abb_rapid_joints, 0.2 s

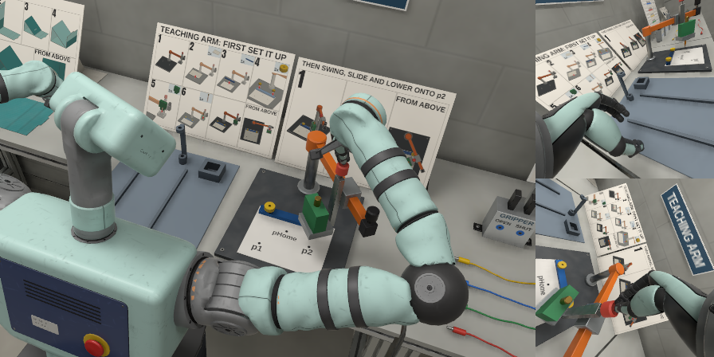R joints 26 112 19 119 128 -85 36, 444 -326 1109, 12 -21 -97, 89 46 0, 0, tips 13 37 105, 18 45 106, 3 42 106. L joints 67 99 -56 110 149 -58 1, 466 278 946, -26 -33 -91, -78 62 0, 44, tips 13 -11 104, 18 -68 106, 3 -68 105. Torso joints 167. Base. Camera -301 -385 1753, 69 20 -70, 33 -94 6
T_ROB_R: MoveAbsJ [26.0,111.8,18.9,119.1,128.0,-84.5,35.8], vmax, fine, tool0;
T_ROB_R: g_MoveTo 0.0;
T_ROB_R: Set_thumb [12.8,37.3,104.6];
T_ROB_R: Set_index [17.7,45.0,105.8];
T_ROB_R: Set_middle [3.4,41.7,105.5];
T_ROB_L: MoveAbsJ [66.7,98.9,-56.1,110.3,148.8,-58.3,0.5], vmax, fine, tool0;
T_ROB_L: g_MoveTo 44.3;
T_ROB_L: Set_thumb [12.8,-11.0,104.3];
T_ROB_L: Set_index [18.1,-67.9,105.5];
T_ROB_L: Set_middle [3.0,-68.0,104.8];
Set_torso [166.8];
Set_base [0.0,0.0,0.0];

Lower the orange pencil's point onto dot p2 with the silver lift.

T_ROB_R: MoveAbsJ [25.6,109.0,18.6,121.2,125.3,-85.3,37.4], vmax, fine, tool0;
T_ROB_R: Set_thumb [13.6,45.3,101.5];
T_ROB_R: Set_index [17.4,38.6,103.4];
T_ROB_R: Set_middle [3.5,39.0,103.4];
T_ROB_L: MoveAbsJ [66.8,98.9,-56.1,110.3,148.8,-58.3,0.7], vmax, fine, tool0;
T_ROB_L: g_MoveTo 44.5;
T_ROB_L: Set_thumb [13.0,-10.6,104.5];
T_ROB_L: Set_index [18.1,-68.4,105.6];
T_ROB_L: Set_middle [3.1,-68.9,105.0];
Set_base [0.0,0.1,0.0];
